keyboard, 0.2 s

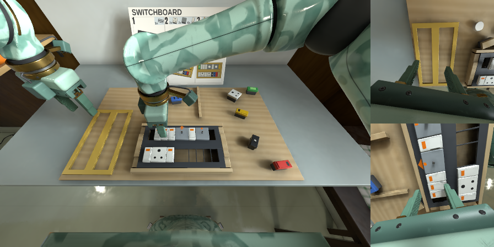R -69 326 225, 0 100 0, 5 0 -100, 54. L -302 269 245, 0 100 0, 97 0 -26, 60. Base. Head 0 54. Camera 1198, 0 81 58, 100 0 0

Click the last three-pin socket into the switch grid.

R> d38 r12 w25 q6 z6
